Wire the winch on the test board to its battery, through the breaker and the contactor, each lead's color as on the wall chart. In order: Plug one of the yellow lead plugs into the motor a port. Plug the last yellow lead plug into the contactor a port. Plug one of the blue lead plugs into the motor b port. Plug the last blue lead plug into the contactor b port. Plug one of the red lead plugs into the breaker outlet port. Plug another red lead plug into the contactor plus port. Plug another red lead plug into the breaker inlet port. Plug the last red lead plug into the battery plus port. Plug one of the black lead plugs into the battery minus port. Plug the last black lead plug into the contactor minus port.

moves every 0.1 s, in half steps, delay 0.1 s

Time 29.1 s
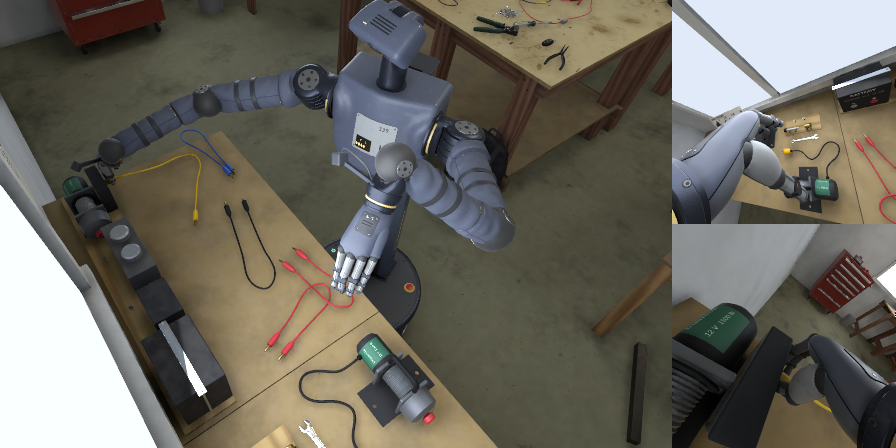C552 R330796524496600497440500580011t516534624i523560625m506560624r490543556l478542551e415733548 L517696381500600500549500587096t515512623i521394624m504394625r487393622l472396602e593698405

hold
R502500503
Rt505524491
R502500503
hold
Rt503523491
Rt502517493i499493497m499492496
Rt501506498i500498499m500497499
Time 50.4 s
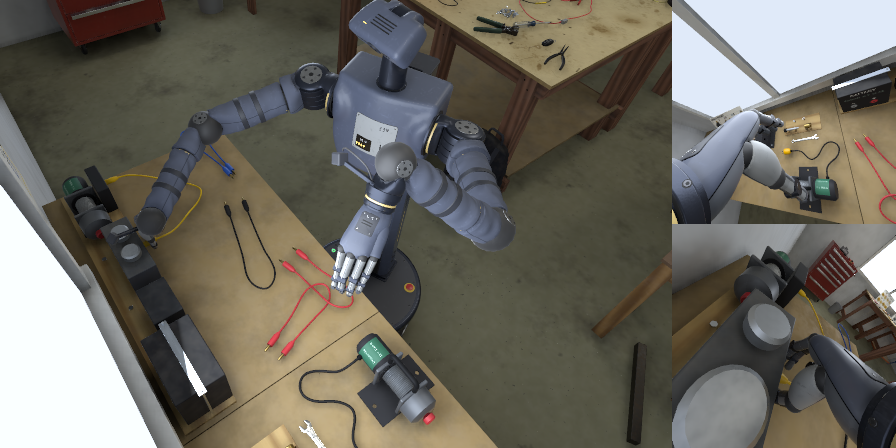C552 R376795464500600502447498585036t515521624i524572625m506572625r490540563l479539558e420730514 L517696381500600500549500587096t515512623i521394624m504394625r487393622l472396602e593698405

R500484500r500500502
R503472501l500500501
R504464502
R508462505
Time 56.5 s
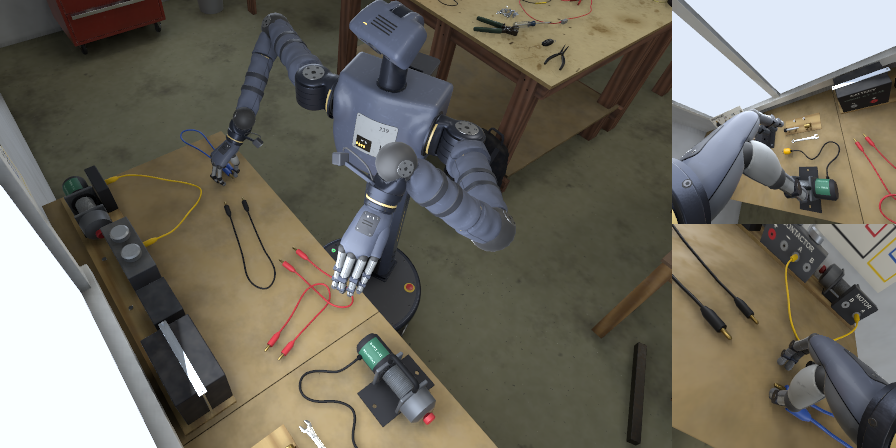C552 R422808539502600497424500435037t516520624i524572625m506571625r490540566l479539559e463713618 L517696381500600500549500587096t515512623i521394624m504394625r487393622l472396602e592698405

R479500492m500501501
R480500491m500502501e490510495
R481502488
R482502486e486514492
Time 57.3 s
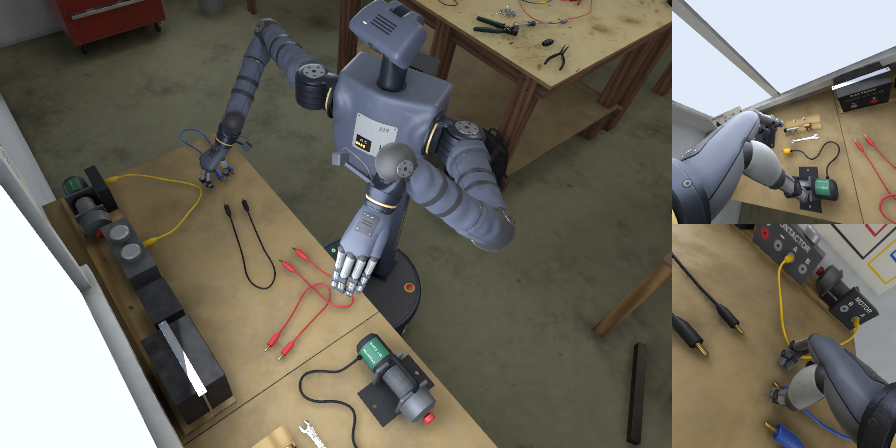C552 R414807535502600497424500435037t515521625i524572625m507573626r490540566l479539559e457716615 L517696381500600500549500587096t515512623i521394624m504394625r487393622l472396602e593698405

R505480504500502500500m500499500
R505480508500508500500
R503482512500514500500
R500486514500514500500
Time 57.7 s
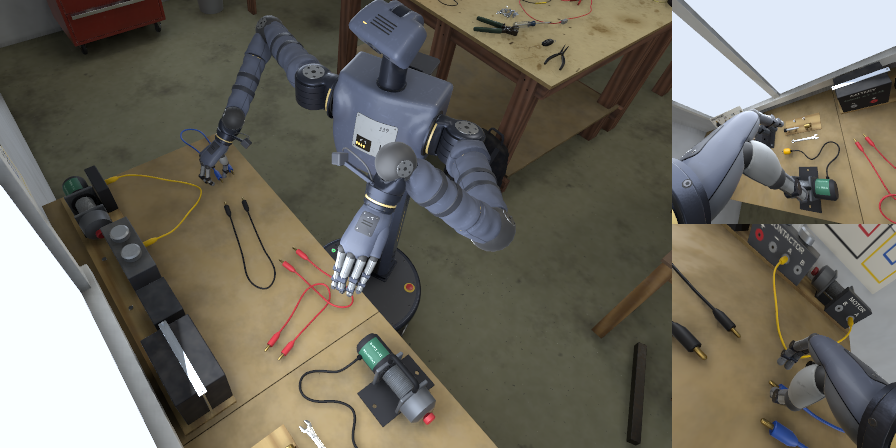C552 R414804536502600497421500438036t515521625i524572625m507573626r490540566l479539559e458714616 L517696381500600500549500587096t515512623i521394624m504394625r487393622l472396602e593698405

R497490518500514500500
R498490520500512500500
R498492520500510500500
R498496515500508500500
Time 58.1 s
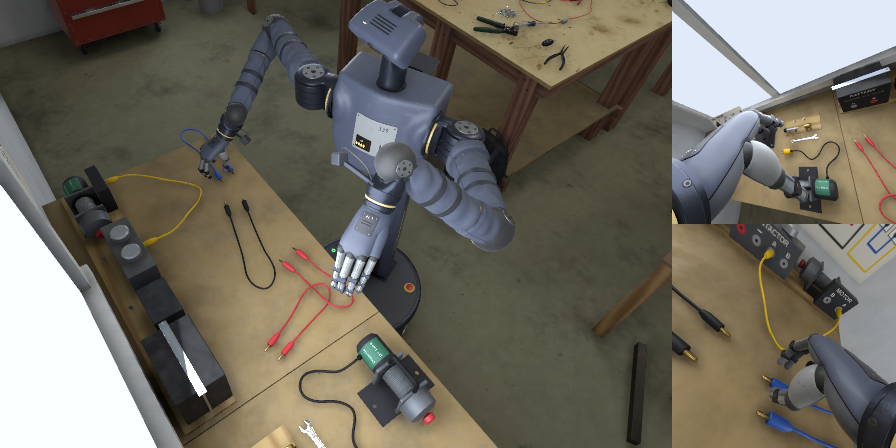C552 R414801540502600497415500447036t515521625i524572625m507573626r490540566l479539559e463714619 L517696381500600500549500587096t515512623i521394624m504394625r487393622l472396602e593698405

R497498511
R498498504501502502500
R498500501
hold
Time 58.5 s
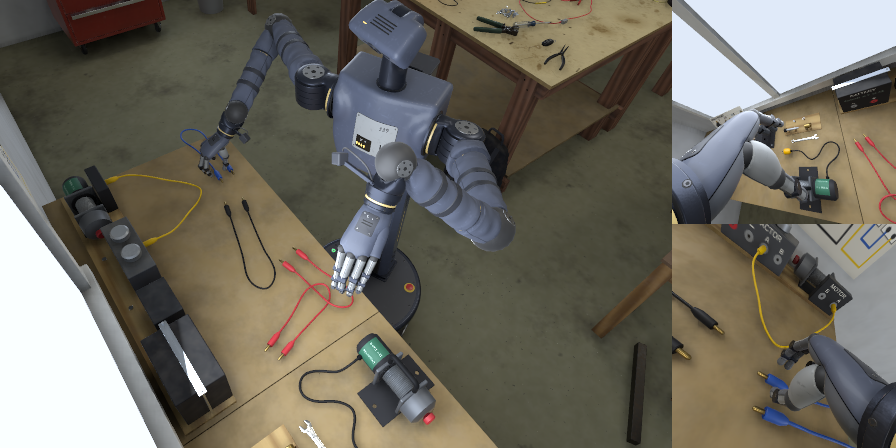C552 R413801542501600497414499449036t515521625i524572625m507573626r490540566l479539559e465714619 L517696381500600500549500587096t515512623i521394624m504394625r487393622l472396602e593698405

hold
R500502504
R499506510502498499500
R495514515502496499500
R494522513500496500500
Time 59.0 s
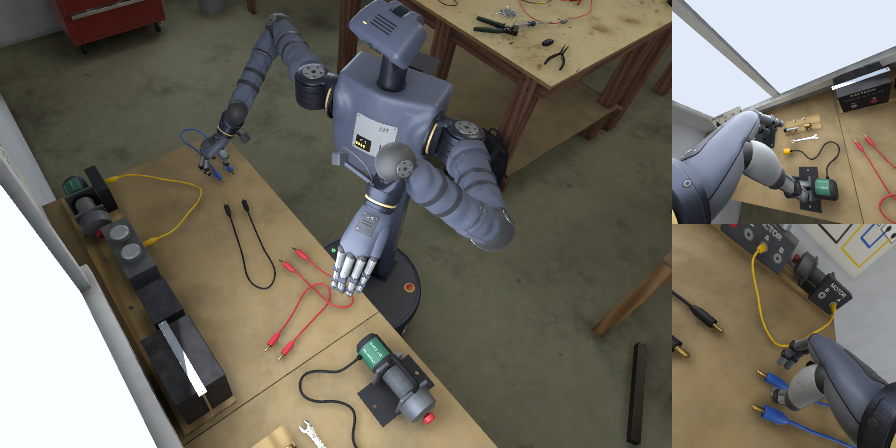C552 R413802543501600498414500449036t515521625i524572625m507573626r490540566l479539559e466713619 L517696381500600500549500587096t515512623i521394624m504394625r487393622l472396602e593698405

R496526509
R498524501
R500518500e502522499
R500510500
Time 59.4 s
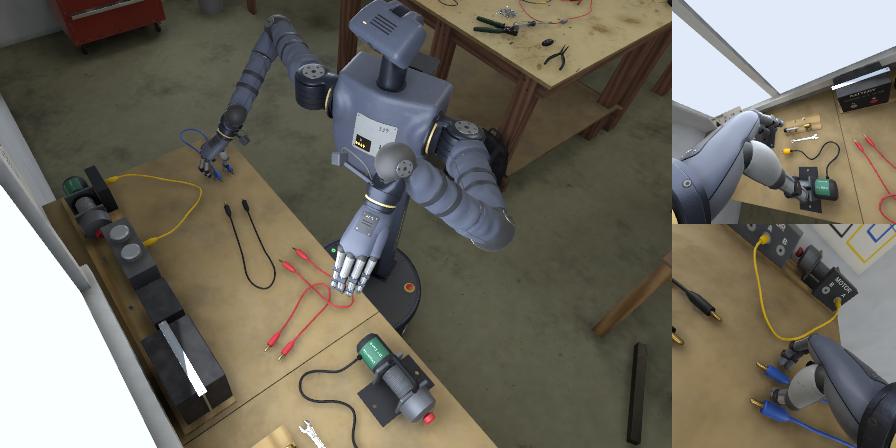C552 R412807545501600498415500447036t515521625i524572625m507573626r490540566l479539559e465715619 L517696381500600500549500587096t515512623i521394624m504394625r487393622l472396602e593698405

R500504500
Rm499500500
Rt500500499
hold
Rt500506500i500496500m500496500
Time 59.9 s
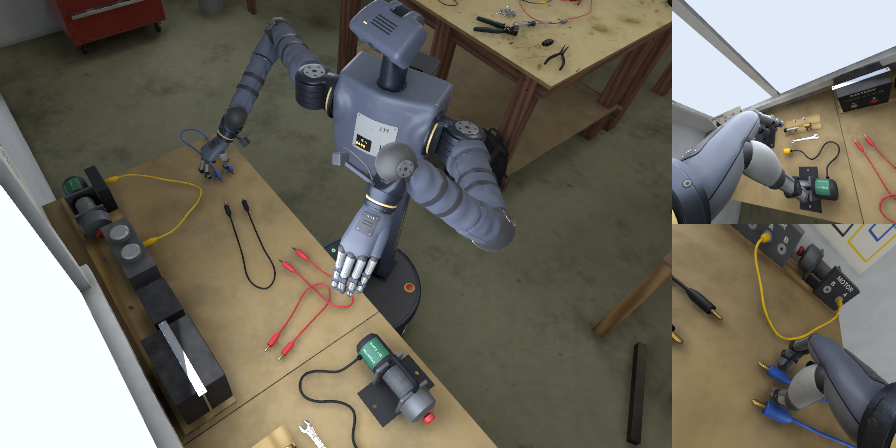C552 R412808545501600498415500447036t515521624i524572625m506572625r490540566l479539559e465717619 L517696381500600500549500587096t515512623i521394624m504394625r487393622l472396602e593698405

Rt500504500i500495500m500496500
Rt500504500i500495500m500496500
Rt500505500i500495500m500495500
Ri500495500
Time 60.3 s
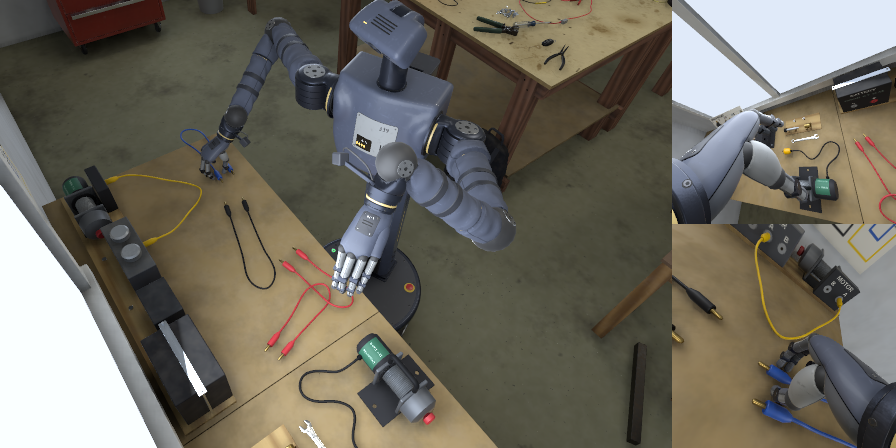C552 R413808545501600498415500447028t515524624i524567625m506568625r490540566l479539559e465717619 L517696381500600500549500587096t515512623i521394624m504394625r487393622l472396602e593698405

Rt500505500i500495500m500496500
Rt500507500i500495500m500495500
Ri500495500
Rt500508499i500495500m500495500
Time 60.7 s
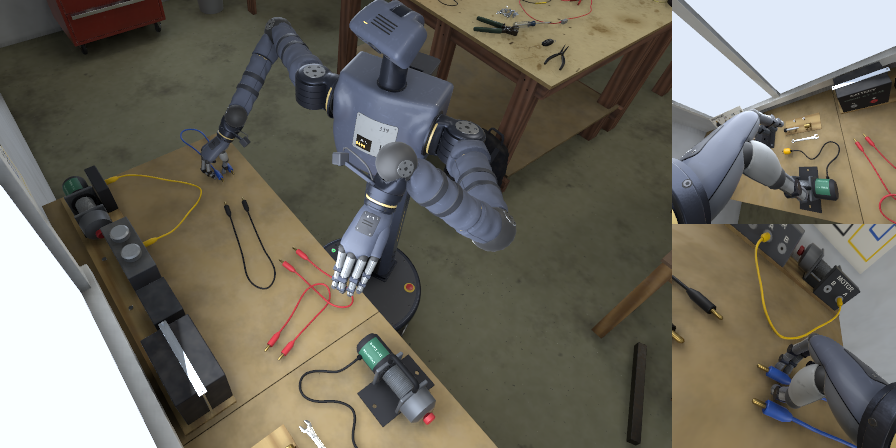C552 R413808545502600498415500447021t515526625i524561626m506562625r490540566l479539559e465717619 L518696381500600500549500587096t515512623i521394624m504394625r487393622l472396602e593698405

Rt500509499i500495500m500495500
Rt500508499i500494500m500495500
Rt500504499i500499500m500500499
Rt501510497i499497498m500498498r500500499l500501499
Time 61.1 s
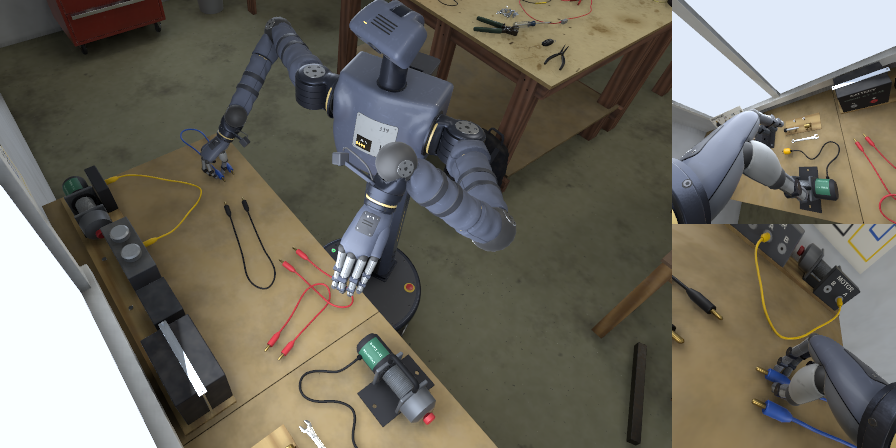C552 R413808545502600498415500447013t515529625i524556626m506558626r490540566l479539559e465716619 L517696381500600500549500587096t515512623i521394624m504394625r487393622l472396602e593698405

R498502501t501515495i498495497m500496497r500500497l501500498
Rt502518495i498493497m500494498l501500497
R500500500t502515495r500500497l501500497
Rm500493497r500500497
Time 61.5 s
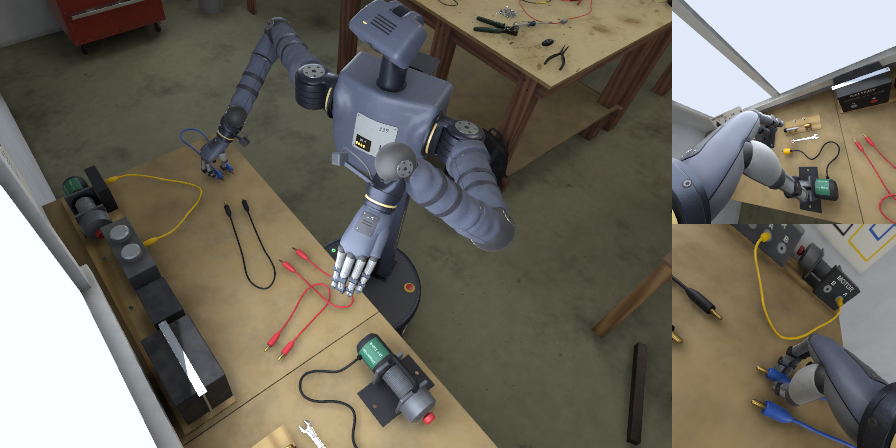C552 R412808545502600498415500447011t515531624i524557625m506559625r490540563l479539557e465717619 L517696381500600500549500587096t515512623i521394624m504394625r487393622l472396602e593698405

Ri499492497l500500498
Rt501514496m499493497r500500497l500500498
hold
Rr500501497l500501498
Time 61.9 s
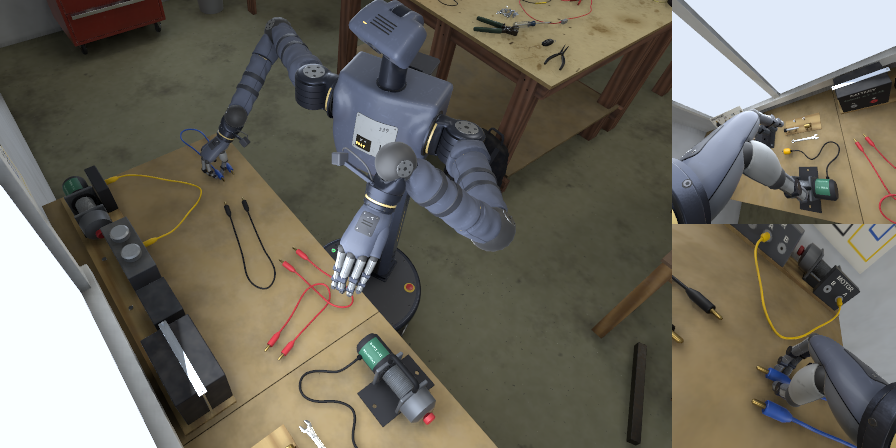C552 R412808545501600498415500447011t515531624i524557625m506558625r490540560l479539554e465717619 L517696381500600500549500587096t515512623i521394624m504394625r487393622l472396602e593698405

hold
hold
Rr500501498l500501499
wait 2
R500492500r500501499l500501499
R500484500500502500500
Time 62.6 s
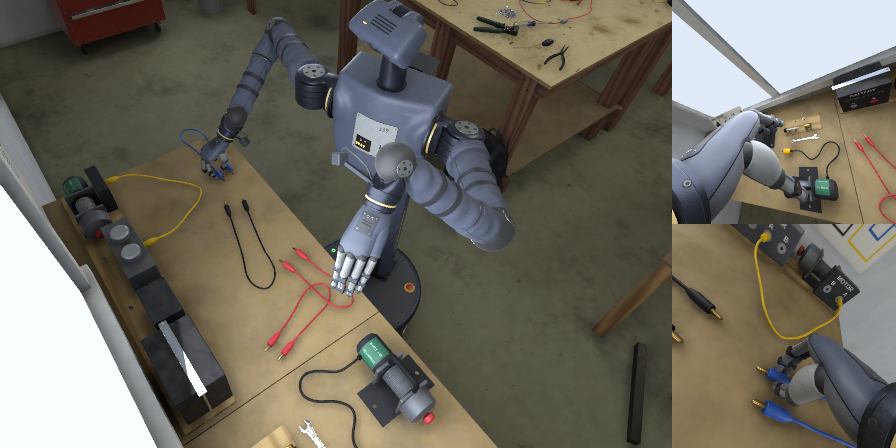C552 R412808545501600498415500447011t515531624i524557625m506558625r490542556l478541552e465717619 L517696381500600500549500587096t515512623i521394624m504394625r487393622l472396602e593698405

R498474497500504500500
R496466493500506500500
R491458489500510500500
R484454486501516502500
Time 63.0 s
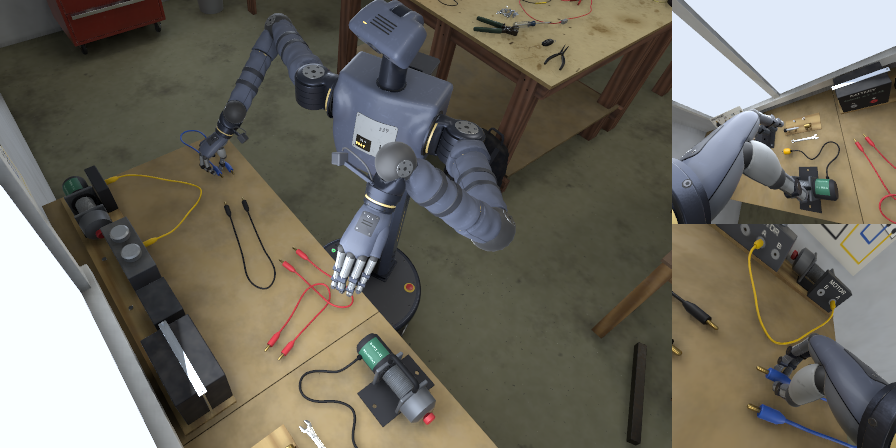C552 R412801544501600498413500451011t515531624i524556625m506558625r490542556l478542551e465714619 L517696381500600500549500587096t515512623i521394624m504394625r487393622l472396602e593698405

R475460483501524502500
R464468480500530500500e475524490
R455474476500532500500
R448478473502534499500
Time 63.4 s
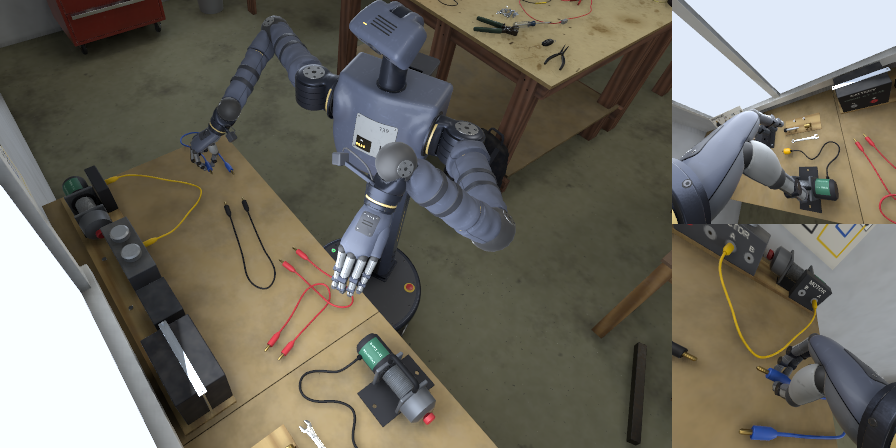C552 R405793540500600497405500469011t515531624i524556625m506558625r490542556l478542551e462715618 L517696381500600500549500587096t515512623i521394624m504394625r487393622l472396602e592698405

R444482474502534499500
R441484478501532502500e443516462
R441486480501532502500
R443490481501532502500
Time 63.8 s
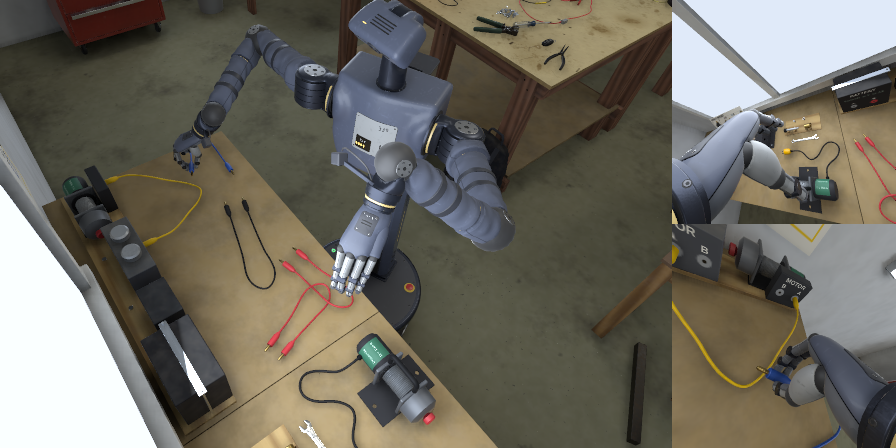C552 R392789535500600498400500494011t515531624i524556625m506558625r490542556l478542551e450719611 L517696381500600500549500587096t515512623i521394624m504394625r487393622l472396602e593698405

R449496482502532499500
R452498483502534499500e449502456
R458498489503534501500
R464498494503532501500
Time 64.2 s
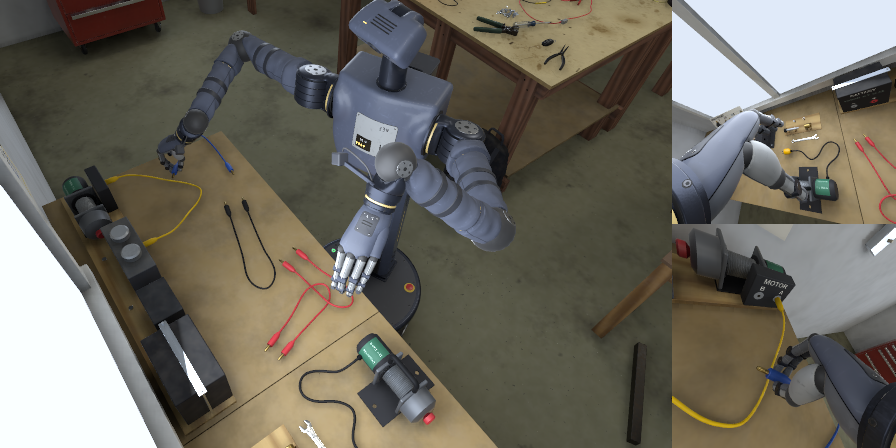C552 R381788531500600499402501519011t515531624i524556625m506558625r490542556l478542551e438719601 L517696381500600500549500587096t515512623i521394624m504394625r487393622l472396602e593698405

R467500497503532501500
R470502497502532499500
R472504496503532498500
R471504499503532498500
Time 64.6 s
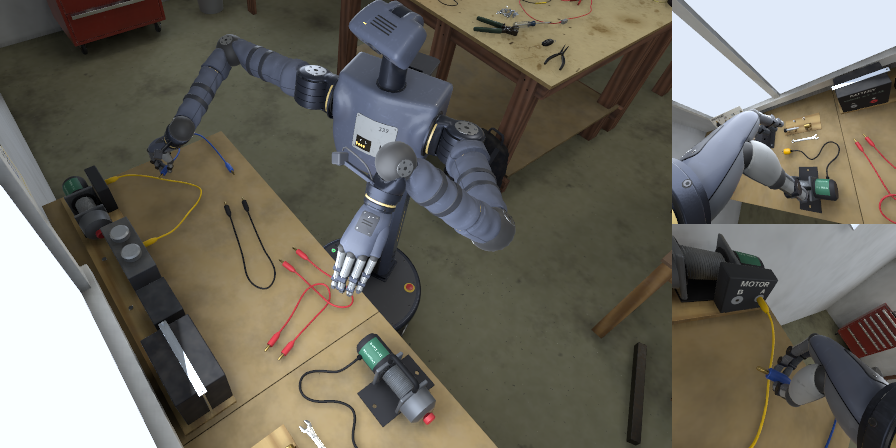C552 R374788531501600500410501543011t514531624i524556625m506558625r490542556l478542551e429717592 L517696381500600500549500587096t515512623i521394624m504394625r487393622l472396602e592698405

R471506499504532500500
R474508500503534501500
R475506497502534499500
R474506493503532498500t503515496i498492497r500501500
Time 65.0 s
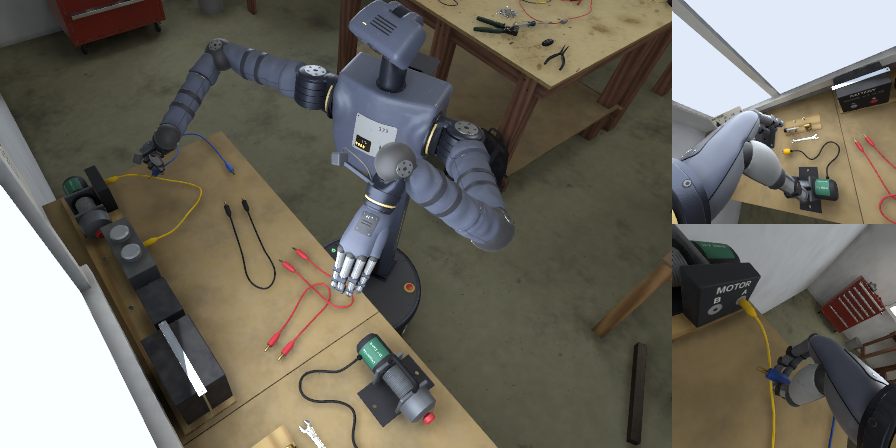C552 R367790530502600502424500565011t514531624i524556625m506558625r490542556l478542551e423715582 L517696381500600500549500587096t515512623i521394624m504394625r487393622l472396602e592698405

R473508491503532498500
R471510492502532499500
R472508489502530499500
R472508489503526501500
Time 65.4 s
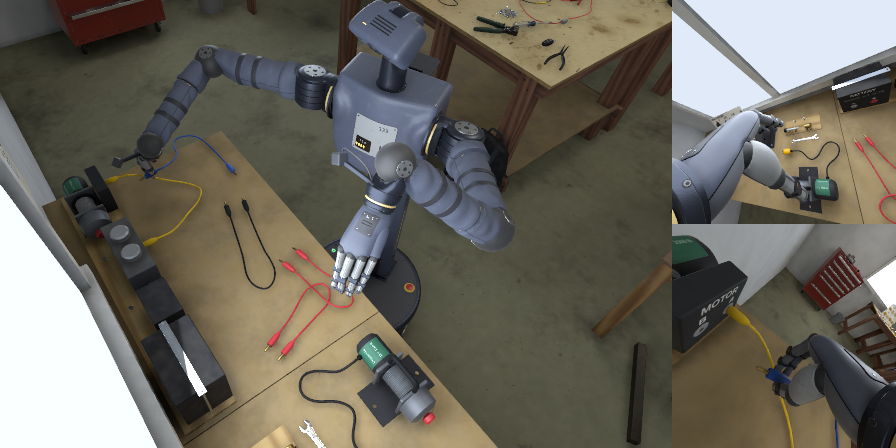C552 R361792529504600503442500581011t515531624i524556625m506558625r490543556l478542551e417713570 L517696381500600500549500587096t515512623i521394624m504394625r487393622l472396602e592698405

R473512486503518501500
R477514486
R485510488500502500500
R491508494
